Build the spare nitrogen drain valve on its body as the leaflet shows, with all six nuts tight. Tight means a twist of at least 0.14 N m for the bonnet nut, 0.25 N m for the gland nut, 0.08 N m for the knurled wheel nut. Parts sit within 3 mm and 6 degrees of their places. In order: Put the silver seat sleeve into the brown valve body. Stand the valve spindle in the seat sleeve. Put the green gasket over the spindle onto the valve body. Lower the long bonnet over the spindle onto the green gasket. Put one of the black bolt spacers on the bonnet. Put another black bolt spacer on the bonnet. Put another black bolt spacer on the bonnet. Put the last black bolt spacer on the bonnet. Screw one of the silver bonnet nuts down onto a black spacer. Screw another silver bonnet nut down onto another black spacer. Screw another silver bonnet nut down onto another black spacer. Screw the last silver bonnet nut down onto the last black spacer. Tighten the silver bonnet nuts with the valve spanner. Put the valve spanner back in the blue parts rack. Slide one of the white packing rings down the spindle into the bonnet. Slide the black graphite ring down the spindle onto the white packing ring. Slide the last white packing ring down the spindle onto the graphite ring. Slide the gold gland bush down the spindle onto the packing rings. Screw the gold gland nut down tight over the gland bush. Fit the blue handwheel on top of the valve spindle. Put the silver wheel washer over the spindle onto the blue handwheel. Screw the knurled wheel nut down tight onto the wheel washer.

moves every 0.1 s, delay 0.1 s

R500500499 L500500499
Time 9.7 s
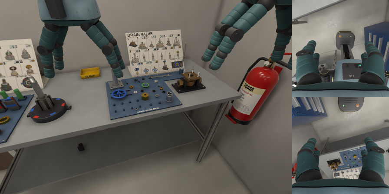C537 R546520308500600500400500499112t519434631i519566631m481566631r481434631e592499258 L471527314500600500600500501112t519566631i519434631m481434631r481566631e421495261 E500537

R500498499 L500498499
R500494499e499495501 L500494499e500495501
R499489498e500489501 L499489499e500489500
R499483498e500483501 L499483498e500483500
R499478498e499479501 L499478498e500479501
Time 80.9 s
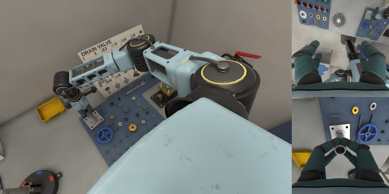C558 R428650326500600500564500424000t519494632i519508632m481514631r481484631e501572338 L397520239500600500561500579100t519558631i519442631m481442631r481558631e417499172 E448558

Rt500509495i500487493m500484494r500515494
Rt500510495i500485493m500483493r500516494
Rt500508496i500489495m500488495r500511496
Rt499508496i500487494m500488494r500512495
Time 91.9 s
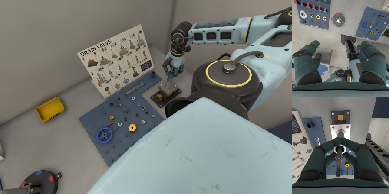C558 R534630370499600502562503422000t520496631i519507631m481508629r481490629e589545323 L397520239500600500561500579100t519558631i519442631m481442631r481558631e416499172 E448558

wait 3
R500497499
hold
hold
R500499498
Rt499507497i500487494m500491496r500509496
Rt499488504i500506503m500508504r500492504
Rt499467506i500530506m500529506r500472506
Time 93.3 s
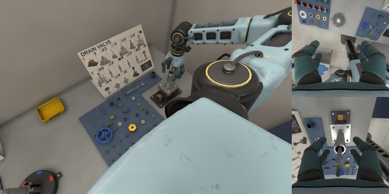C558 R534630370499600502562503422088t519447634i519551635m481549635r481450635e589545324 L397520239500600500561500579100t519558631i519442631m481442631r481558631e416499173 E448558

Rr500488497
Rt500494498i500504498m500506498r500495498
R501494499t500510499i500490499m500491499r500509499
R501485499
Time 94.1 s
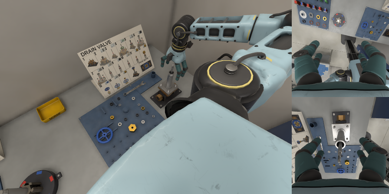C558 R534620370498600503562503422085t519450631i519551631m481552631r481449631e591545320 L397521239500600500561500579100t519558631i519442631m481442631r481558631e416499172 E448558

R494469498t500514486i500486487m500488490r500513488
R486475497500498500500t500516483i500483483m500485485r500517482
R473482496499495500500t500513486i500486486m500485484r500514485
R461489495499491500500t500510490i500490489m500488487r500511488
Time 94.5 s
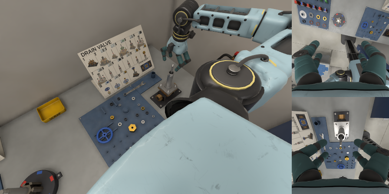C558 R531610370498600503563503422048t518468616i519533618m481536621r481466619e590545322 L396521239500600500561500579100t519558631i519442631m481442631r481558631e416499173 E448558

R451498495500486500500t500509495i500492494m500491491r500509493
R447509495500483500500t500510498i500492497m500492495r500508496
R446522497500480500500t500509499i500490498m500491497r500510498
R447534497499477500500i500494499m500491498
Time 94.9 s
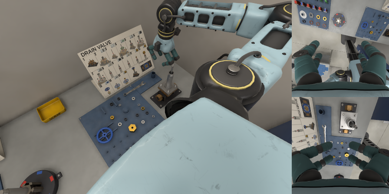C558 R514610369499600502575502434027t519480609i519523610m481524610r481477610e580547334 L397521239500600500561500579100t519558631i519442631m481442631r481558631e416499173 E448558

R448544498500473500500i500495499m500494499
R450551498500471500500i500498499m500498499r500501499
R451554498501470500500t500503498i500495497m500496497r500504497
R452556497501469501500t500499500i500499500m500498500r500501500
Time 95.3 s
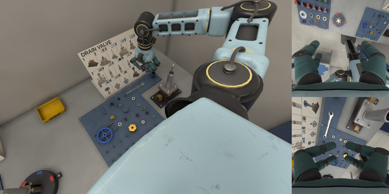C558 R495626368500600500592500462017t519484609i519517609m481518609r481483609e563552345 L397521239500600500561500579100t519558631i519442631m481442631r481558631e416499172 E448558

R453556497501469501500t500499501
R453556496501470501500
R454555496501471500500
R455555495501473500500
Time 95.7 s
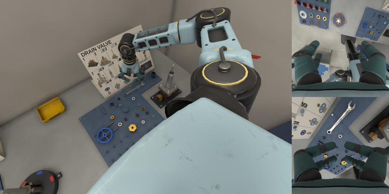C558 R478646368500600499600500498016t519484609i519516609m481516609r481484609e543562350 L397521239500600500561500579100t519558631i519442631m481442631r481558631e417499172 E448558

R459552496501476501500
R463547496502480501500
R469541497502485502500
R476535497502489501500
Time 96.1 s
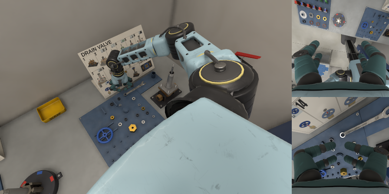C558 R464665366501600499596499526017t519483610i519516609m481516609r481484609e525572347 L397521239500600500561500579100t519558631i519442631m481442631r481558631e417499172 E448558

R484527498501493501500
R490520499
R496513500
R498507500
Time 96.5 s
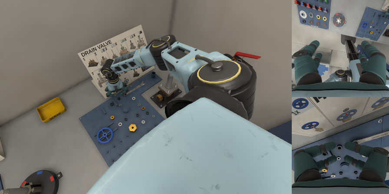C558 R458674366500600499594500534017t519483610i519516609m481516609r481484609e517577343 L397521239500600500561500579100t519558631i519442631m481442631r481558631e417499172 E448558

R500503500
hold
hold
hold
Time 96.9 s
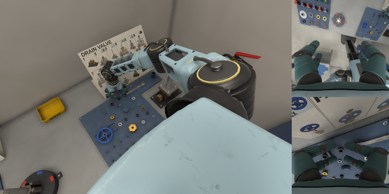C558 R457676366500600500594500534017t519483610i519516609m481516609r481484609e517578343 L397521239500600500561500579100t519558631i519442631m481442631r481558631e417499172 E448558

hold
hold
R502499500
hold
R502500500
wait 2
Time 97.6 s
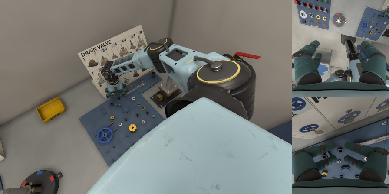C558 R457676366500600500594500534017t519483610i519516609m481516609r481484609e517578343 L397521239500600500561500579100t519558631i519442631m481442631r481558631e417499172 E448558

hold
R501506499
R501513499
R501516499
R501513500
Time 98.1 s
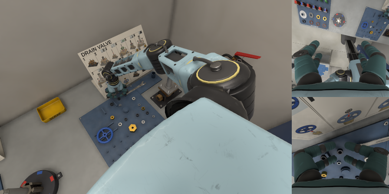C558 R457679366500600499594500534017t519483610i519516609m481516609r481484609e515580341 L397521239500600500561500579100t519558631i519442631m481442631r481558631e417499172 E448558

R501508499
hold
hold
hold
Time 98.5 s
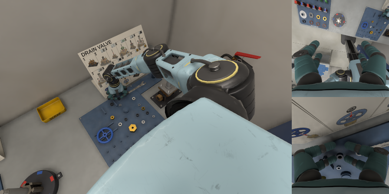C558 R458682366500600499594500534017t519483610i519516609m481516609r481484609e514582340 L397521239500600500561500579100t519558631i519442631m481442631r481558631e417499172 E448558

Rt500506499i500495500m500495500r500505500
hold
Ri500495500m500495500r500505500
Rt500505500i500495500m500500499r500499500
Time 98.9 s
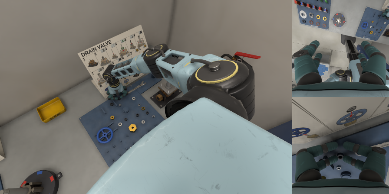C558 R457682366500600500594500534007t519489609i519512609m481513609r481487609e514581340 L397521239500600500561500579100t519558631i519442631m481442631r481558631e417499172 E448558

Rt500505500i500495500m500501500r500499500
Ri500495500m500501500
Rt500504500i500495500
Rt500500499i500499499m500498499r500502499
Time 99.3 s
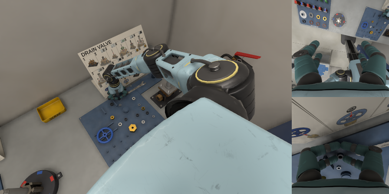C558 R457682366500600500594500534000t519494609i519507610m481513609r481487609e514582340 L397521239500600500561500579100t519558631i519442631m481442631r481558631e417499172 E448558

Rt500501498i500498497m500496498r500504498
Rt500500499i500499498m500498499r500503499
Rm500498499
Rt500501500
Rr500502499
hold
R501498499
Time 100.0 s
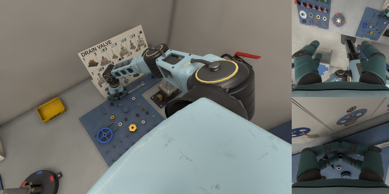C558 R457682366500600500594500534000t519494608i519507608m481512608r481488608e514582340 L397521239500600500561500579100t519558631i519442631m481442631r481558631e417499172 E448558

R501491499
R502482499
R508471500e519480517
R517464500500499500500
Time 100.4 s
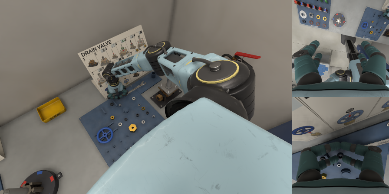C558 R458676366500600500594500534000t519494608i519507608m481512608r481488608e518578343 L397521239500600500561500579100t519558631i519442631m481442631r481558631e417499172 E448558

R531457502500495500500
R542454503499490500500
R550453503499484499500
R554454503499481499500
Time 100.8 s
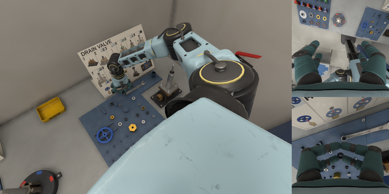C558 R470660367499600501590501544000t519494608i519507608m481512608r481488608e535566349 L397520239500600500561500579100t519558631i519442631m481442631r481558631e417499172 E448558

R557456503499478499500
R559458504499477499500
R560463504499477499500
R560469505499479499500
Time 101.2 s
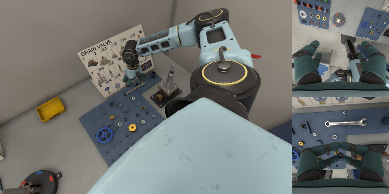C558 R490645369499600501575500566000t519494608i519507608m481512608r481488608e557556347 L397520239500600500561500579100t519558631i519442631m481442631r481558631e417499172 E448558

R558479506498482499500
R554489507499485499500
R549500507499488499500
R542508508499492499500
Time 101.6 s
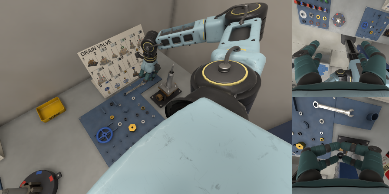C558 R509640372499600500560501580000t519494608i519507608m481512608r481488608e571551341 L397520239500600500561500579100t519558631i519442631m481442631r481558631e416499173 E448558

R533514506
R523517505500498499500
R513516502
R505513500
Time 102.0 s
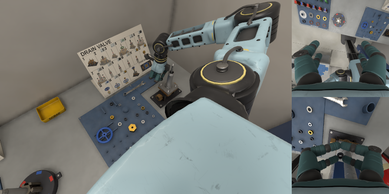C558 R519646374500600499557501582000t519494608i519507608m481512608r481488608e574550339 L397520239500600500561500579100t519558631i519442631m481442631r481558631e416499173 E448558

R502509499
R501506499
hold
hold
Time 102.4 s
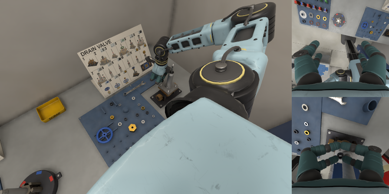C558 R519649374500600499557500582000t519494608i519507608m481512608r481488608e573551340 L397520239500600500561500579100t519558631i519442631m481442631r481558631e417499173 E448558

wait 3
R499499498
hold
R499499498
hold
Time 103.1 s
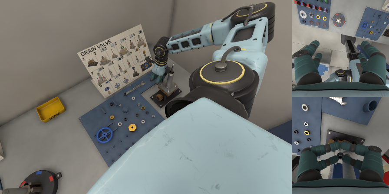C558 R519649374500600499557500582000t519494608i519507608m481512608r481488608e573551340 L397520239500600500561500579100t519558631i519442631m481442631r481558631e417499173 E448558

hold
hold
R500504499
R499508499
R499511499
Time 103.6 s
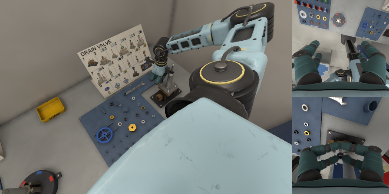C558 R519650374500600499557500582000t519494608i519507608m481512608r481488608e572551340 L397520239500600500561500579100t519558631i519442631m481442631r481558631e417499173 E448558

R500510498
R501510498
R501510498
R500508499
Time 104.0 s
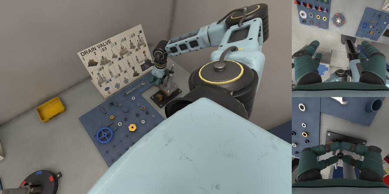C558 R519654374500600499557500582000t519494608i519507608m481512608r481488608e570553341 L397520239500600500561500579100t519558631i519442631m481442631r481558631e417499173 E448558

R500506499
R500503499
hold
hold
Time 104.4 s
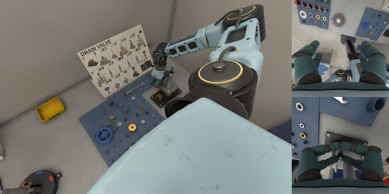C558 R519656374500600499557500582000t519494608i519507608m481512608r481488608e569553342 L397520239500600500561500579100t519558631i519442631m481442631r481558631e417499173 E448558

hold
R500498499t500499500
R500496499t500496500i500503500m500501500r500499500
R500489499t500492501i500508501m500503501r500497501
R500482498t500491501i500509501m500504501r500496501
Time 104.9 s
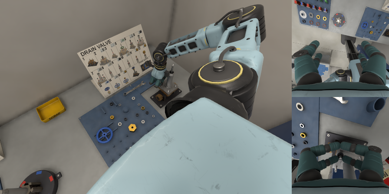C558 R519655374500600499557500582000t519491608i519508608m481512608r481488608e570553341 L397520239500600500561500579100t519558631i519442631m481442631r481558631e417499173 E448558

R496477494
R491477489t500497500
R483481482500502500500
R477487475499504500500m500501500
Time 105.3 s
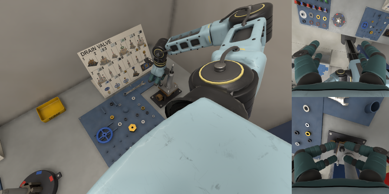C558 R517648372500600500557500582016t519484609i519516609m481515609r481484609e572551340 L397520239500600500561500579100t519558631i519442631m481442631r481558631e416499173 E448558

R470496467499506500500
R466506461500507500500
R462518456500509500500
R461526453500511501500e467517516
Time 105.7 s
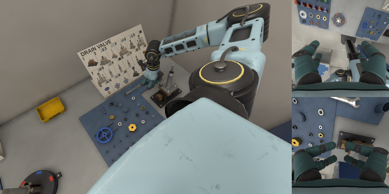C558 R506647361500600500563500578016t519484609i519516609m481516609r481484609e568554343 L397520239500600500561500579100t519558631i519442631m481442631r481558631e417499173 E448558

R462532454500512501500
R464535458500511501500
R469536464500509500500
R474535470500507500500
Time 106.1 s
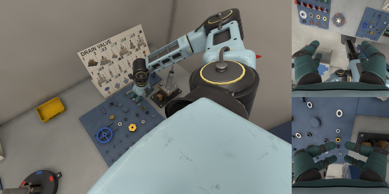C558 R493659345500600500573500568016t519484609i519516609m481516609r481484609e553561348 L397520239500600500561500579100t519558631i519442631m481442631r481558631e417499173 E448558

R481532477
R487529484
R493522491
R497516495
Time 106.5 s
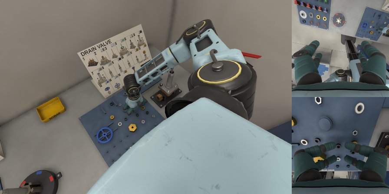C558 R486671338501600499576500565016t519484609i519516609m481516609r481484609e544569348 L397520239500600500561500579100t519558631i519442631m481442631r481558631e417499173 E448558

R500510497
R501506499
hold
hold
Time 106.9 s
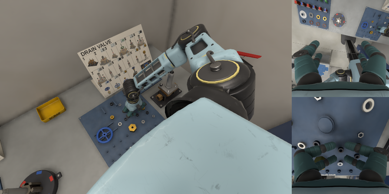C558 R485675337500600499576500565016t519484609i519516609m481516609r481484609e543570348 L397520239500600500561500579100t519558631i519442631m481442631r481558631e417499173 E448558

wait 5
R501500500
hold
hold
hold
R501507499
R501513499
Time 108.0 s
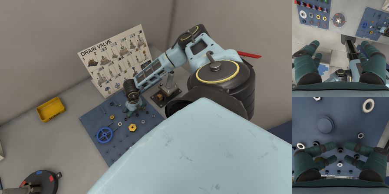C558 R485675337500600500576500565016t519484609i519516609m481516609r481484609e543570348 L397520239500600500561500579100t519558631i519442631m481442631r481558631e417499173 E448558

R501516499
R501514500
hold
hold
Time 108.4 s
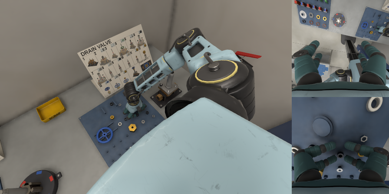C558 R486681338500600499576500565016t519484609i519516609m481516609r481484609e541573347 L397520239500600500561500579100t519558631i519442631m481442631r481558631e417499173 E448558

R501500499
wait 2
Rt500505500i500495500m500495500r500505500
hold
Rt500505500i500495500m500495500r500505500
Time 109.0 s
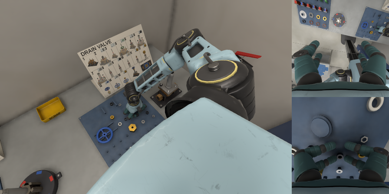C558 R486681338500600500576500565012t519486609i519515609m481515609r481486609e541573347 L397520239500600500561500579100t519558631i519442631m481442631r481558631e417499173 E448558

Rt500505500i500495500m500499500r500501500
Rt500505500i500495500
Rt500505500i500495500m500501500r500499500
Rt500505500i500495500
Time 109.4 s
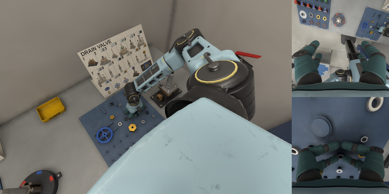C558 R486681338500600500576500565000t519492609i519509609m481512609r481488609e541573347 L397520239500600500561500579100t519558631i519442631m481442631r481558631e417499173 E448558

Rt500501499i500498498m500497499r500503499
Rt500502497i500495496m500494497r500507497
Rt500501498i500497497m500495498r500505498
hold
Ri500498499
hold
Rm500496498
R501499499
R501492500t500501499i500499498r500504498
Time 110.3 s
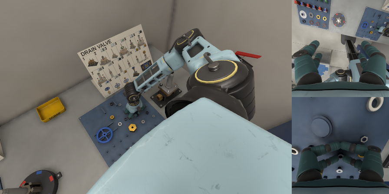C558 R486681338500600499576500565000t519494608i519507609m481512609r481489609e541573347 L397520239500600500561500579100t519558631i519442631m481442631r481558631e417499173 E448558

R502482502
R506472508500501501500
R511465515500502500500i500498499
R517459526500504500500
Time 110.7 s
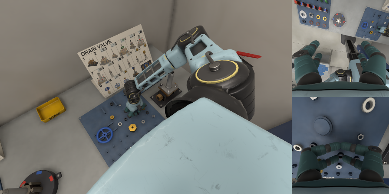C558 R487674339500600500577501564000t519494608i519507608m481512609r481489609e546568348 L397520239500600500561500579100t519558631i519442631m481442631r481558631e417499173 E448558

R523453536500505500500
R527450543500506500500
R530450546500507500500
R533452549500508499500
